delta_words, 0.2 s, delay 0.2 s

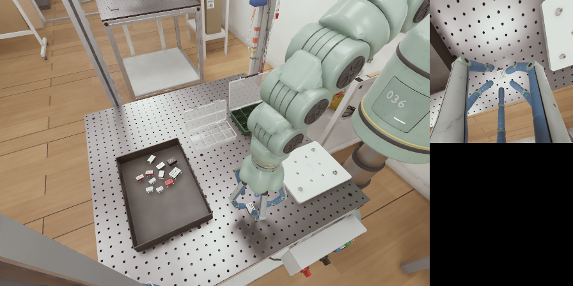R 100 542 245, 0 100 0, 64 0 -77, 47, tips 0 -36 191, 25 -8 190, 15 21 190, -15 21 190, -25 -8 190. Camera 1494, 0 77 64, 100 0 0

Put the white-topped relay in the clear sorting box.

R right 1 down 14 open 3t500505500i505498500m503504500r497504500l495498500
